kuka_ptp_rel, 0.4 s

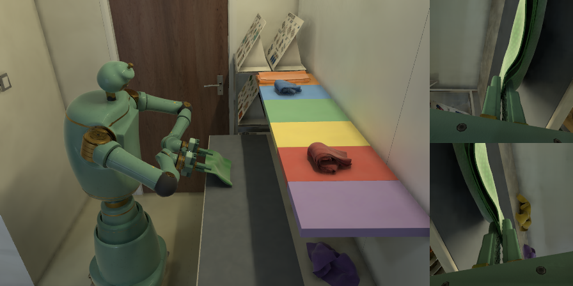R joints 78 24 -106 124 36 -127 59, 497 -61 938, 95 0 -32, 32 0 95, 5. L joints 80 25 -108 125 35 -125 59, 501 74 937, 95 0 -31, -31 0 -95, 5. Torso joints 297. Base. Camera 577 -1294 1767, -3 87 -49, 100 2 -3

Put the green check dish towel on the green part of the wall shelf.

R: PTP_REL {A1 7.45, A2 1.90, A3 6.70, A4 0.65, A5 10.57, A6 5.71, A7 -7.33}
R: GRIP(4.8)
L: PTP_REL {A1 8.06, A2 1.65, A3 6.16, A4 0.42, A5 10.70, A6 6.33, A7 -7.28}
L: GRIP(4.2)
